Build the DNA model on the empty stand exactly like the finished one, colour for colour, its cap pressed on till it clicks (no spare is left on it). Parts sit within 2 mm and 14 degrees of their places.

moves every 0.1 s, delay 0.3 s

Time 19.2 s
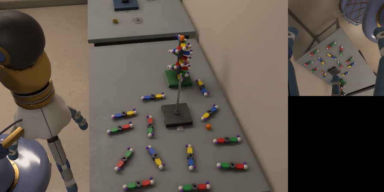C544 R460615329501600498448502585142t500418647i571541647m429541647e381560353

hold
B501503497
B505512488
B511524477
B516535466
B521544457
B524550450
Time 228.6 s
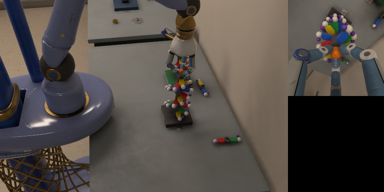C544 R531664451499600500597501524014t500485646i513507646m487507645e460566438

hold
R500500500
hold
Rt500513494i487491492m513492493
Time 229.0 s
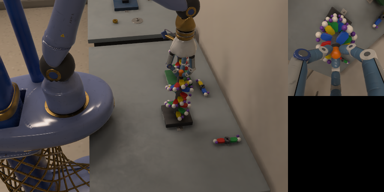C544 R531665451499600500597501524014t500485646i513507646m487507645e460566438

R500500500t500519489i479486485m521488486
R500501500t500520488i477486484m522487485
R500502500m522486485
R500502500t500519489
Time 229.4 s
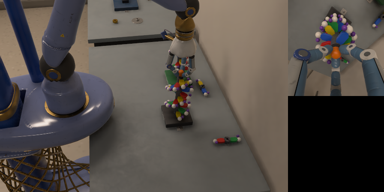C544 R531665451499600500597501524014t500485646i513508646m487507645e460566438

R500502500i478485484
hold
R500502500
R500503500
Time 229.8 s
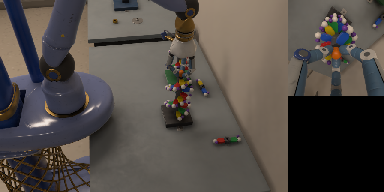C544 R531665451499600500597501524012t500486645i512508645m488507645e460566438

R500503500
R500504500
hold
R500504500
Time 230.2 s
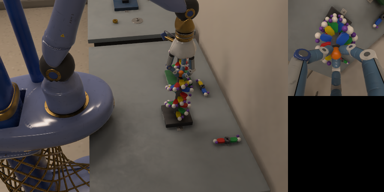C544 R531666451500600500597500524012t500486645i512507645m488507645e460566438

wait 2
R500504500t500524485i473482479m527482479
Rt500525484i472482477m528481477
R500505500i471481477
hold
R500505500
R500506500
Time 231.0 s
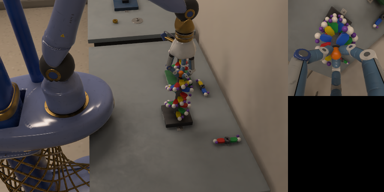C544 R531666451500600500597500524011t500486645i512507645m488507645e460566438

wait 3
Rt500522487i476483481m524483481
R500505500t500520489i478484484m522484484
R500504500t500518490i480485486m520485486
R500503500t500517490i481486487m518486487
R500502500t500516491i482487488m517487488
R499500500i483487489m517487489
R499500500i484488489m516488489
R499499500t500516492i484488489
hold
Rt500515492i484488490m516488490
R499499500
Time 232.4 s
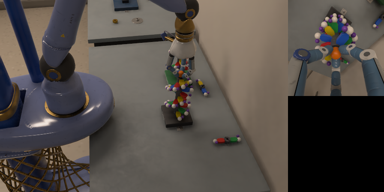C544 R532666451499600500597501524012t500485645i512507645m488507645e460566438

Rm515488490
hold
hold
R500498500
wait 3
R499499499t500512495i488491493m512491493
Rt500504498i496497498m504497498
Rt500499500i501500500m499500500
R500500500i501500500m499500500
Rt500498500i501500500m498500500
Rt500498499i501501499m498501499
Rt500494500i505503500m494503500
Rt500489500i512507500m489506500
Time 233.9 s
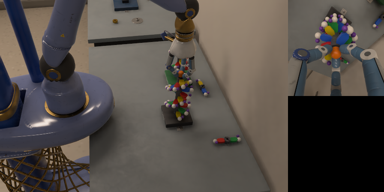C544 R532666451499600500597501524017t500483646i514508646m486508646e460566438

Rt500490501i510506501
Rm494504501
hold
hold
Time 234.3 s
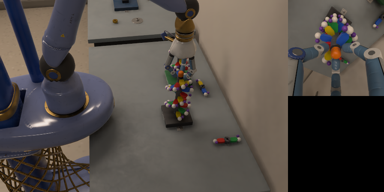C544 R532666451499600500597501524033t500474646i521512646m479512646e460566438

R500499500
R500495500
R500491500500500501500
R499485499
R499481499
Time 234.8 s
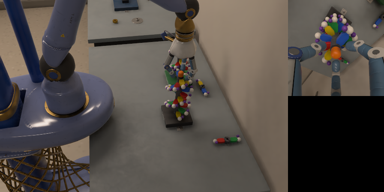C544 R531665451499600500597501524042t500471646i525515647m475515647e460566438

R496476499500500501500
R491474499t500497500i503501500m497501500
R482475498t500492500i507504500m493504500
R473478497499500501500t500487500i512507500m488507500
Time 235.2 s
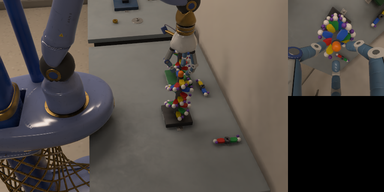C544 R531658451499600500597501524042t500471646i525515647m475515647e458565438

R469484496t500484500i514509500m485509500
R468489496t500482500i516509500m484509500
R468491495t500482500i516509500m484509500
R468492495t500482500i516509500m484509500
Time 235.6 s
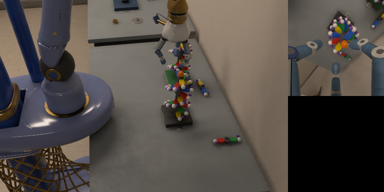C544 R522648450498600499597502524062t500460647i534519647m466519647e448562439

R470494496t500483500i516509500m484509500
R473496496t500484500i516509499m484509499
R478497497t500485500i515509499m485509499
R483497498t500491500
